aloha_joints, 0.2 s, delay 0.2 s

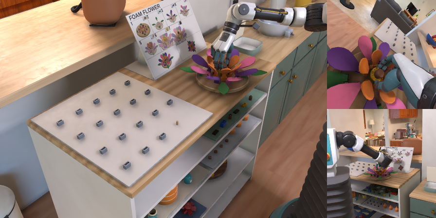R joints 13 52 84 79 -75 -52, 446 -463 74, -1 0 -100, 70 72 -1, 41, tips 15 18 124, 24 74 125, 6 75 125, -10 40 66, -22 39 59. Torso joints 397. Base. Camera 796 781 774, -6 -80 -59, -100 8 -2
[0.223, 0.904, 1.471, 1.384, -1.313, -0.910, 0.43, 0.015, 0.018, 0.124, 0.024, 0.074, 0.125, 0.006, 0.075, 0.125, -0.010, 0.040, 0.066, -0.022, 0.039, 0.059, 0.397, 0.000, 0.000, 0.000]

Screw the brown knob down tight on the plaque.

[0.518, 0.766, 1.159, 1.324, -1.739, -1.478, 0.43, 0.015, 0.019, 0.124, 0.023, 0.074, 0.125, 0.006, 0.075, 0.125, -0.010, 0.041, 0.066, -0.022, 0.039, 0.059, 0.397, 0.000, 0.000, 0.000]
